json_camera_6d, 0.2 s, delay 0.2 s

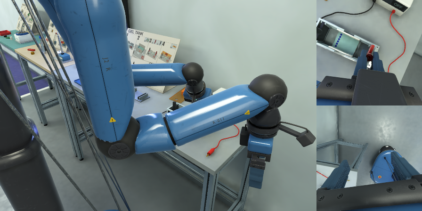R 256 159 604, 14 83 53, -41 54 -73, 94. L 174 11 942, 29 51 81, 87 21 -44, 15. Base. Camera 619, -3 -85 -52
{"right": {"position": [0.256, 0.159, 0.604], "rotation": [0.899, 0.117, -0.422, -0.415, 0.538, -0.734], "gripper": 0.094}, "left": {"position": [0.174, 0.011, 0.942], "rotation": [0.395, -0.836, 0.381, 0.872, 0.211, -0.442], "gripper": 0.015}, "base": [0.000, 0.000, 0.000]}

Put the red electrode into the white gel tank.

{"right": {"position": [0.256, 0.159, 0.604], "rotation": [0.899, 0.117, -0.422, -0.415, 0.538, -0.734], "gripper": 0.094}, "left": {"position": [0.178, 0.019, 0.953], "rotation": [0.424, -0.787, 0.448, 0.874, 0.226, -0.431], "gripper": 0.010}, "base": [0.000, 0.000, 0.000]}
